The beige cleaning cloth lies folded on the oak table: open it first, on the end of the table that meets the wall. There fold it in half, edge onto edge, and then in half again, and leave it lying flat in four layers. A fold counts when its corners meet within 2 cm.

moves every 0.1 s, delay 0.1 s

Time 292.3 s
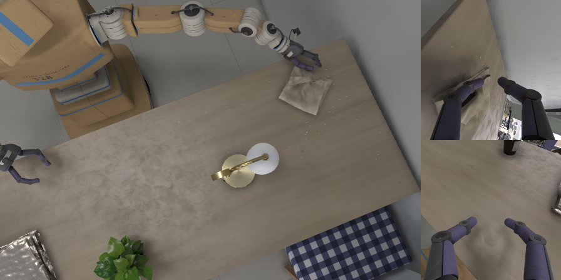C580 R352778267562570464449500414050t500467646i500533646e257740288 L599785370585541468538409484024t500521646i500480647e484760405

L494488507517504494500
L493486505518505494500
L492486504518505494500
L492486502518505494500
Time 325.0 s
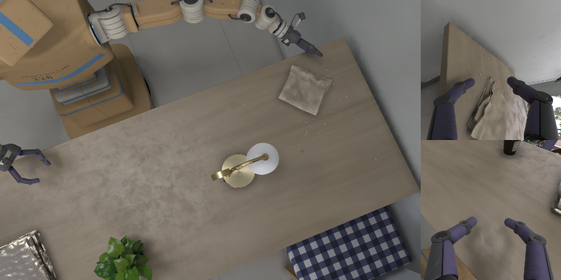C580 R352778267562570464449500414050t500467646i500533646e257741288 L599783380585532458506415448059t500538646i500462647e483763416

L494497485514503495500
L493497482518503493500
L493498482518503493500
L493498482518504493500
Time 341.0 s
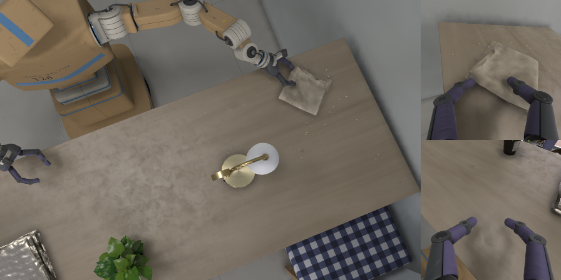C580 R352778267562570464449500414050t500467646i500533646e257741288 L579793362582556485500475403059t500538646i500462647e484759412

L491497505
L490494506
L491489506
L493483506
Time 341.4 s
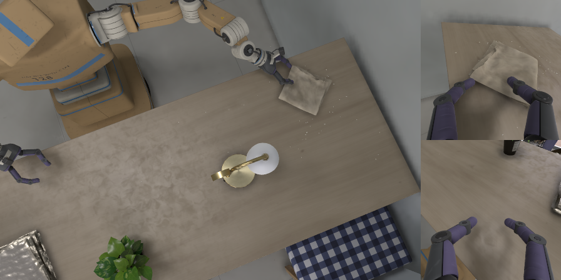C580 R352778267562570464449500414050t500467646i500533646e257741288 L576791364582556485500475403059t500538646i500462647e483761416

L496478507498500500500
L504482509493500500500
L511489511487499500500
L516495513483498500500
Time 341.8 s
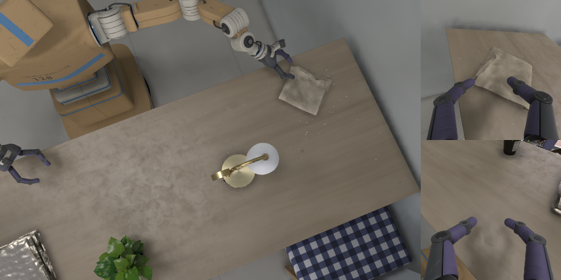C580 R352778267562570464449500414050t500467646i500533646e257741288 L578785367582554480501465406059t500538646i500462647e483761419

L517495513482497500500
L518496514482497499500
L518496513482498499500
L519496514482498499500
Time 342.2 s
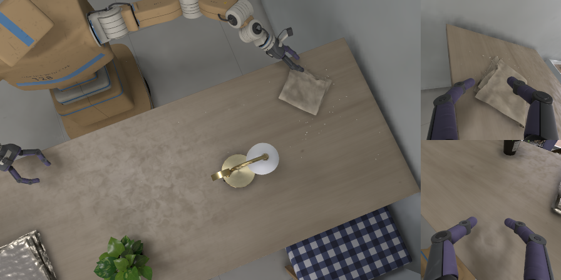C580 R352778267562570464449500414050t500467646i500533646e257741288 L586784372582548470504442418059t500538646i500462647e482764422

L518495513482498499500
L518496513482497500500
L518496513482497500500
L518496514482497499500
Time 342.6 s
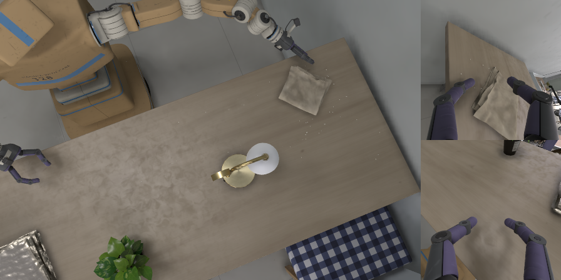C580 R352778267562570464449500414050t500467646i500533646e257741288 L594783377583540462507424436059t500538646i500462647e483763420

L516496513483498499500
L509497509489499499500
hold
hold
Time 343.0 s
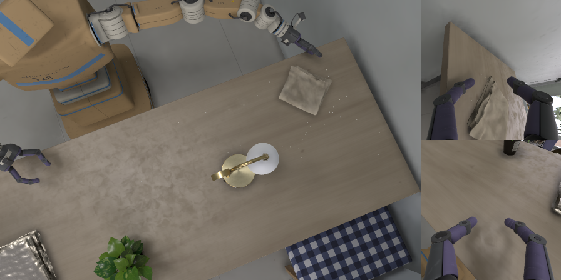C580 R352778267562570464449500414050t500467646i500533646e257741288 L599783380584532457507414449059t500538646i500462647e483763416

hold
L495497495507502498500
L492497490514504496500
L490496487517505495500
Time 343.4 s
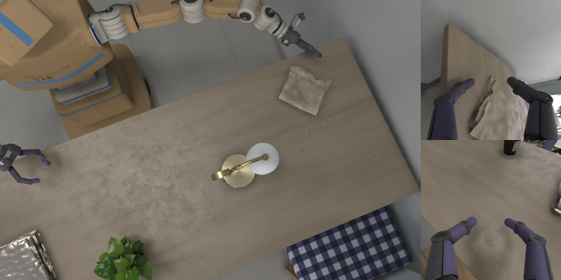C580 R352778267562570464449500414050t500467646i500533646e257741288 L597783378584534459502421438059t500538646i500462647e483763417

L490497487517505495500
L490497487517506496500
L490497486517506496500
L490496487517505495500
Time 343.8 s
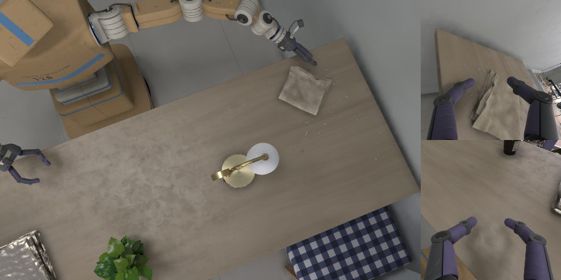C580 R352778267562570464449500414050t500467646i500533646e257741288 L594782372583539461492439421059t500538646i500462647e483762417

L490497487517505495500
L490498487516506496500
L490499487516507496500
L489501487516508496500
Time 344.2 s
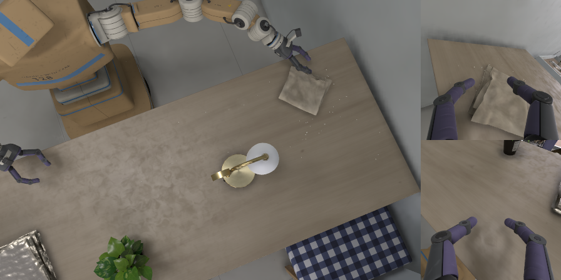C580 R352778267562570464449500414050t500467646i500533646e257741288 L591783367583542463483457411059t500538646i500462647e483761417

L488503487516508496500
L488503486516509496500
L488503486516510496500
L488503486515509497500e500494493
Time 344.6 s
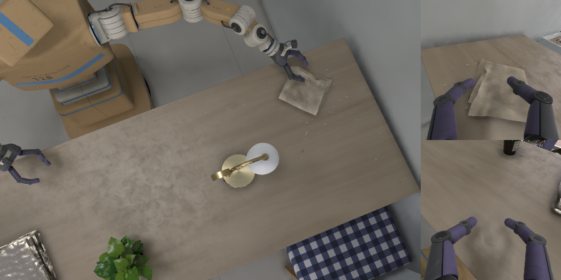C580 R352778267562570464449500414050t500467646i500533646e257741288 L587785361581546463469480407059t500538646i500462647e483761416

L488504486515509497500e501492492
L489506488513508497500
L492510492510506498500
L495514496505504499500
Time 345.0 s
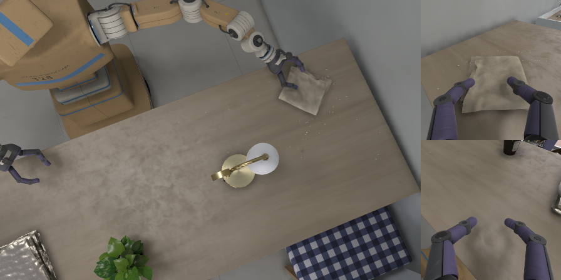C580 R352778267562570464449500414050t500467646i500533646e257741288 L583789356579550464458500409059t500538646i500462647e483760415

L497516499
L498514501
L498509501
L498503501
